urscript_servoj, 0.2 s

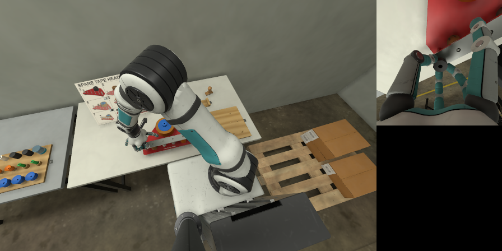R joints -48 36 116 0 28 -135, 374 348 990, 0 0 -100, -100 -5 0, 24, tips 0 -19 146, 89 -29 145, 13 18 146, -12 16 145, -92 -30 144. Torso joints 849. Base. Head -15 61. Camera 5 173 1777, 47 -13 -87, -26 -97 0
servoj([-0.8347, 0.6226, 2.0207, -0.0022, 0.4940, -2.3564])
rq_move(216)
set_thumb([0.000, -0.019, 0.146])
set_index([0.089, -0.029, 0.145])
set_middle([0.013, 0.018, 0.146])
set_ring([-0.012, 0.016, 0.145])
set_little([-0.092, -0.030, 0.144])
set_torso([0.849])
set_base([0.000, 0.000, 0.0000])
set_head([-0.2618, 1.0632])

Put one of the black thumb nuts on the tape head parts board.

servoj([-0.8337, 0.5988, 2.0297, -0.0017, 0.5098, -2.5585])
rq_move(240)
set_thumb([0.000, 0.016, 0.119])
set_middle([-0.007, -0.011, 0.122])
set_ring([0.010, -0.008, 0.123])
set_little([-0.091, -0.030, 0.145])
set_base([0.000, 0.000, -0.0002])
